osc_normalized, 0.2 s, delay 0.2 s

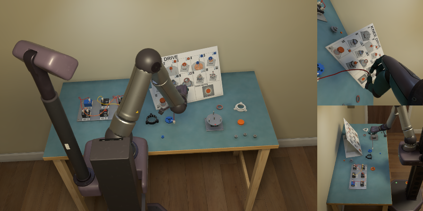R 442 -292 190, 43 -38 -82, 90 28 34, 2, tips 17 34 107, 19 57 108, 6 45 63, -10 43 56, -22 41 51. Base. Camera -791 -227 1429, 69 4 -72, -1 -100 -7

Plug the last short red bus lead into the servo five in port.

[0.047, 0.225, 0.156, 0.130, -0.052, -0.081, 0.99, 0.000, -0.013, 0.006, 0.000, 0.000, 0.000, 0.000, 0.000, 0.000, 0.000, 0.000, 0.000, 0.000, 0.000, 0.000, 0.000, 0.000, 0.000]
